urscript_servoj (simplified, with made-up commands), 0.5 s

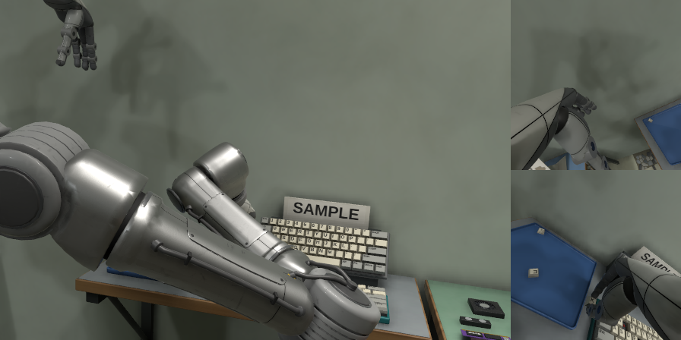R joints 10 62 -8 135 39 -92 58, 525 -415 62, 1 0 -100, 97 -26 1, 4, tips 16 36 134, 17 64 135, 7 47 76, -11 44 68. L joints 119 35 -64 74 -97 99 -116, 584 -67 441, 0 0 -100, -100 0 0, 104, tips 9 10 133, 25 -112 135, 6 -113 135, -11 -113 131. Torso joints 671. Base. Camera -398 -495 407, 98 4 -17, 5 -100 6
right: servoj([0.1739, 1.0897, -0.1412, 2.3640, 0.6767, -1.5996, 1.0084])
right: rq_move(246)
right: set_thumb([0.016, 0.036, 0.134])
right: set_index([0.017, 0.064, 0.135])
right: set_middle([0.007, 0.047, 0.076])
right: set_ring([-0.011, 0.044, 0.068])
left: servoj([2.0814, 0.6143, -1.1184, 1.2896, -1.6906, 1.7195, -2.0262])
left: rq_move(0)
left: set_thumb([0.009, 0.010, 0.133])
left: set_index([0.025, -0.112, 0.135])
left: set_middle([0.006, -0.113, 0.135])
left: set_ring([-0.011, -0.113, 0.131])
set_torso([0.671])
set_base([0.000, 0.000, 0.0000])

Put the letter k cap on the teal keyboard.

right: servoj([-0.1045, 1.1563, 0.1673, 2.3764, 0.8103, -1.4909, 0.8604])
right: rq_move(255)
right: set_thumb([0.016, 0.038, 0.133])
right: set_index([0.018, 0.062, 0.135])
left: servoj([2.0811, 0.6145, -1.1188, 1.2893, -1.6911, 1.7190, -2.0271])
set_base([0.000, 0.000, -0.0002])
